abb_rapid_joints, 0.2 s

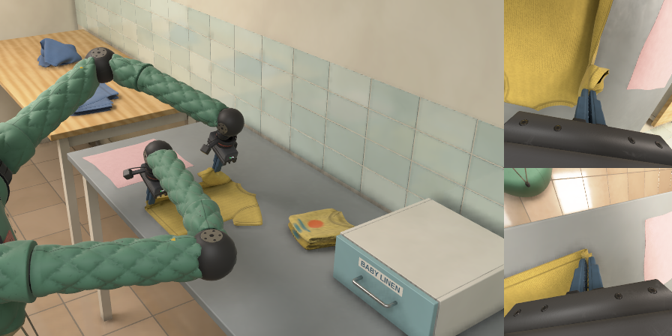R joints 89 11 -86 110 93 -70 82, 551 276 42, -12 38 -92, -27 88 40, 4. L joints 120 42 -122 99 100 -98 66, 782 327 101, -12 39 -91, -27 87 41, 2. Torso joints 463. Base. Camera 365 -1455 1020, 26 85 -45, 96 -29 1
T_ROB_R: MoveAbsJ [89.1,10.7,-86.2,109.9,93.1,-70.1,81.6], vmax, fine, tool0;
T_ROB_R: g_MoveTo 4.5;
T_ROB_L: MoveAbsJ [119.8,42.2,-122.1,99.1,99.9,-98.2,66.4], vmax, fine, tool0;
T_ROB_L: g_MoveTo 2.3;
Set_torso [463.1];
Set_base [0.0,0.0,0.0];

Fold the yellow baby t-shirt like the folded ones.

T_ROB_R: MoveAbsJ [87.9,12.1,-85.3,110.8,92.9,-68.3,80.9], vmax, fine, tool0;
T_ROB_R: g_MoveTo 5.7;
T_ROB_L: MoveAbsJ [119.5,39.1,-123.1,97.9,100.2,-99.1,67.5], vmax, fine, tool0;
T_ROB_L: g_MoveTo 5.5;
Set_torso [462.2];
